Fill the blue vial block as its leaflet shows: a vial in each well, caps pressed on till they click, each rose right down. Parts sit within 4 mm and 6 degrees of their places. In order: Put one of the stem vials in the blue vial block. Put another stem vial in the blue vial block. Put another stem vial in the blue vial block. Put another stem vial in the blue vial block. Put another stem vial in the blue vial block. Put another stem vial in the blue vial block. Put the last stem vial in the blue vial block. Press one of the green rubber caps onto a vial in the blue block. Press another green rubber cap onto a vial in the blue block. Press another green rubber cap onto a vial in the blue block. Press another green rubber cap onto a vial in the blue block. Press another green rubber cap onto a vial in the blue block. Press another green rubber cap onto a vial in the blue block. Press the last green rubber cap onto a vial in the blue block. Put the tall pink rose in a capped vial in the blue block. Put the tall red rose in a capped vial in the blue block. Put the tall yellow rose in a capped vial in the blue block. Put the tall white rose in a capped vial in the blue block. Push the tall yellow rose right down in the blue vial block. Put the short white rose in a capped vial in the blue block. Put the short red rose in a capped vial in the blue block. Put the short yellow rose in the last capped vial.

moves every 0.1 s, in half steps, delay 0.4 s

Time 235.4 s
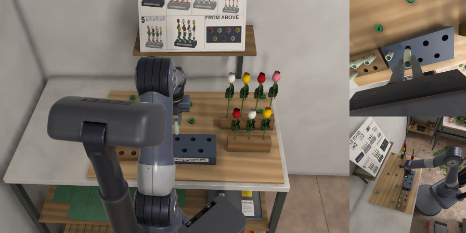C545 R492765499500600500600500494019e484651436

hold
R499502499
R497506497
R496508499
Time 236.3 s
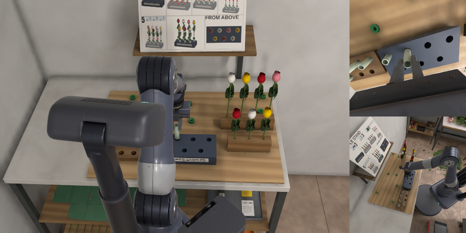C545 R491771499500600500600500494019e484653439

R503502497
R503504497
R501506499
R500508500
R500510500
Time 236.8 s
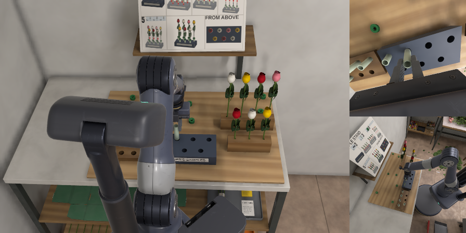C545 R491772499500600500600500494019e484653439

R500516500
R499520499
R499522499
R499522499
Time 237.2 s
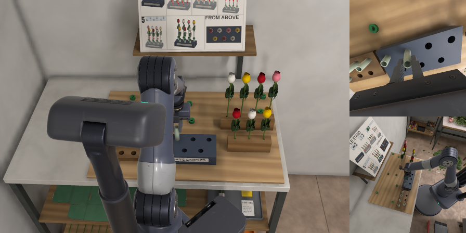C545 R492773499500600500600500494019e484654440

R500520497
R501518499
R501512499
R500508500
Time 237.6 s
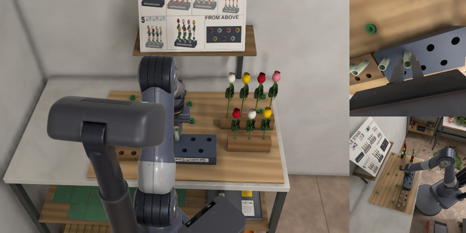C545 R491778499500600500600500494019e485656443

hold
hold
R499502499501500501515
hold
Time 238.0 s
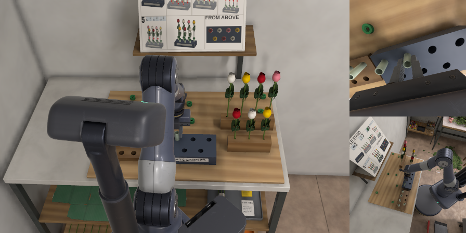C545 R491781498500600500600500494019e485657445

R500502500500500500500
hold
hold
hold
hold
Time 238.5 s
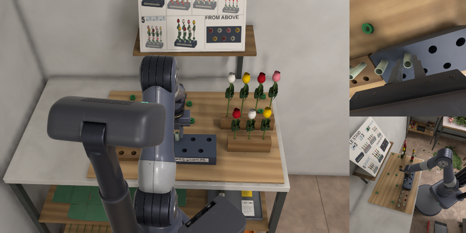C545 R491782498500600500600500494029e485657446

hold
R500494497
R499486499
R500474500
R500460500
R500458500
R501468499
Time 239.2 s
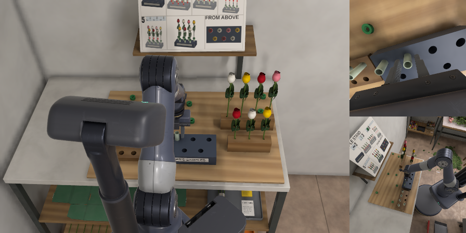C545 R491781498500600500600500494034e485657445

R501482499
hold
hold
hold
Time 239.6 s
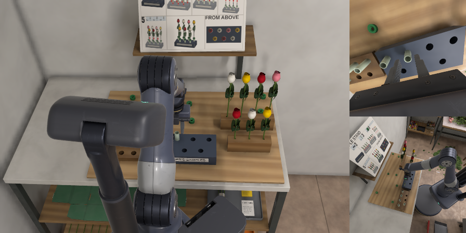C545 R491774499500600500600500494034e484654441

R489498497
R475498497
R455500494
R436500492
R427498490
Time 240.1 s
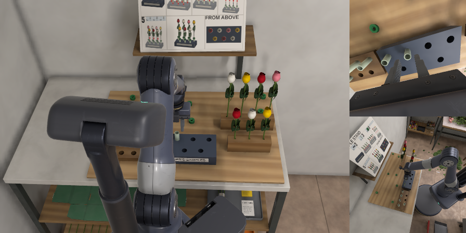C545 R492772499500600500600500494034e484653440

R422498489
R421498487
R422498489
R425498492
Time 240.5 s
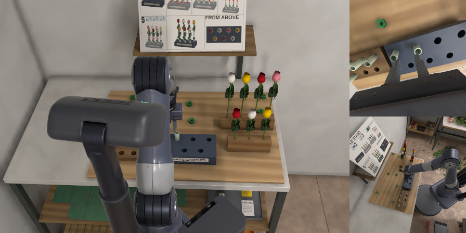C545 R482772497500600500600500494034e480653439

R425500494
R425500494
R424500493
R422500492
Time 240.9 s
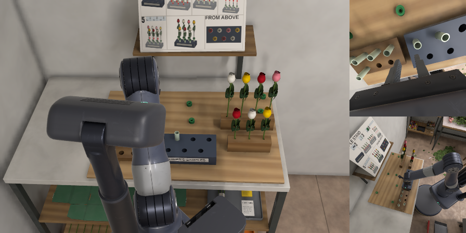C545 R465772495501600500600499494034e472652437

R424500493
R422498492
R424500487
R431508489
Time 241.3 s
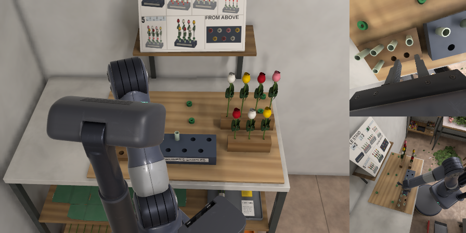C545 R448772493501600500600499494034e465653437

R444520491
R465538495
R486554497
R499546499
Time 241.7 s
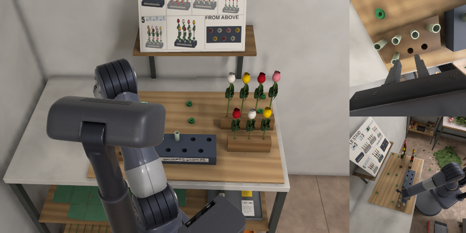C545 R431772491501600500600499494034e457654436

R501530499
R501514499
hold
hold
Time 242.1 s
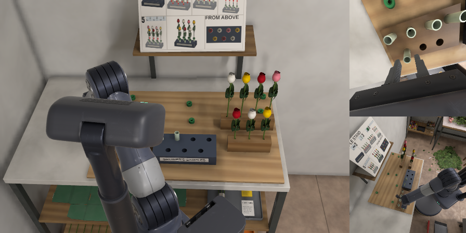C545 R423781489501600500600499494034e450660441

R501498499500500500494
hold
R500498500500500500494
R500498500500500500494
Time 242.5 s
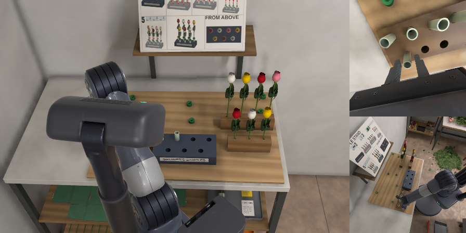C545 R423784489500600500600500494034e449661442

R501500499500500500494
R501500499500500500494
R501500499500500500494
hold
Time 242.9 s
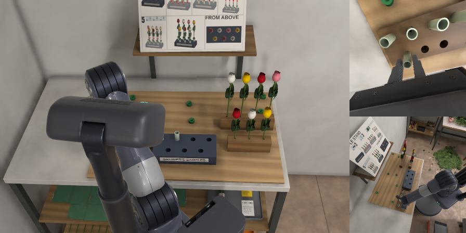C545 R423784489500600500600500494024e449661442

R501500499500500500494
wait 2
R501488499
R500472500
R500448503
R501430501
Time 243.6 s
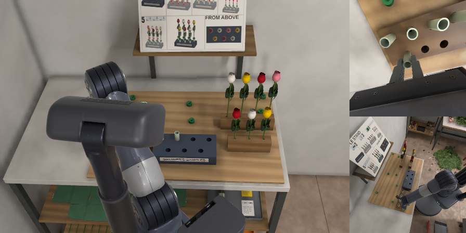C545 R422784489500600500600500494019e449661442

R501420501
R503418500
R516428502
R532442502
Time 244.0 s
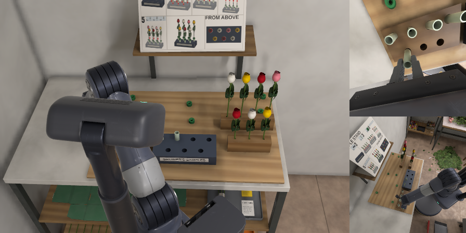C545 R422776490500600500600500494019e451658439

R552468502
R569488503
R582496504
R586498503
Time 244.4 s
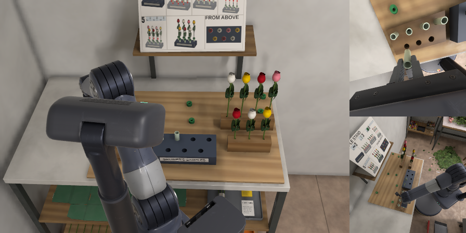C545 R425760490500600500600500494019e456652431

R586500503
R583502506
R585502507
R585500507
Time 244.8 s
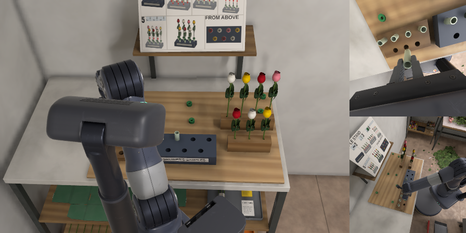C545 R440757491500600500600500494019e464648428

R586500506
R586498506
R586498506
R588498507
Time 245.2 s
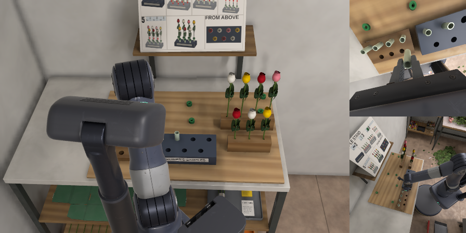C545 R459757493500600500600500494019e471647427

R583498506
R583498506
R583498506
R582500507
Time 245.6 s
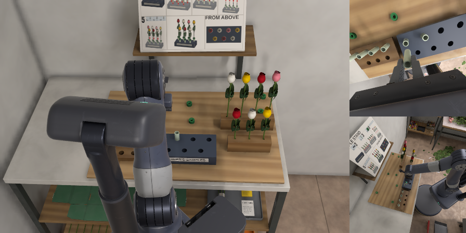C545 R477757495500600500600500494019e477647428

R572508505
R562520504
R538540502
R517556500
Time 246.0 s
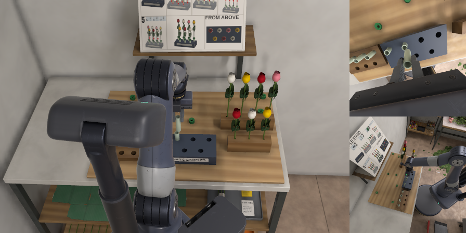C545 R496757497500600500600500494019e484648429

R504548499
R501532499
R500516497
hold
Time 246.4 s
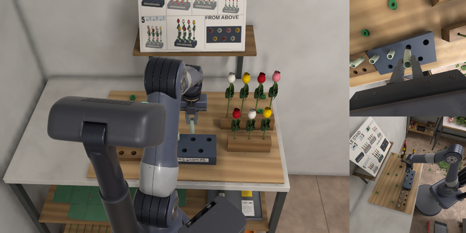C545 R507763498500600500600500494019e490651434

hold
hold
R499504499
R500508497
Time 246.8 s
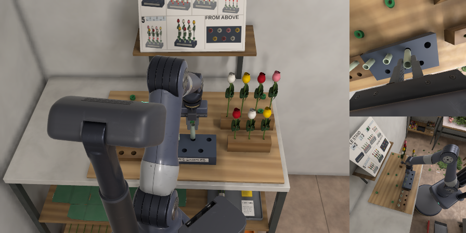C545 R507770498500600500600500494019e491653438

R500508497
R501506499
R500508500
R500508500
R500508500
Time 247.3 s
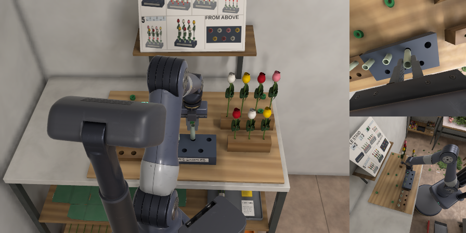C545 R507771498500600500600500494019e491654439

R501510499
R500516497
R499522499
R500524500
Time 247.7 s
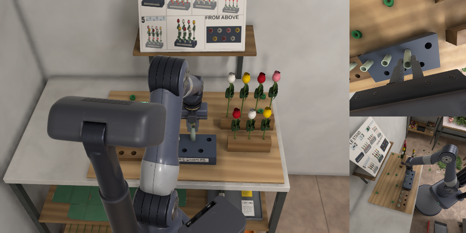C545 R507772498500600500600500494019e492654440

R500524500
R501522499
R501516499
R501510499
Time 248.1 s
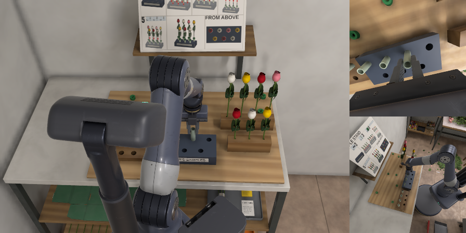C545 R508776498500600500600500494019e492656442

R500508500
hold
hold
R500502500500500500515
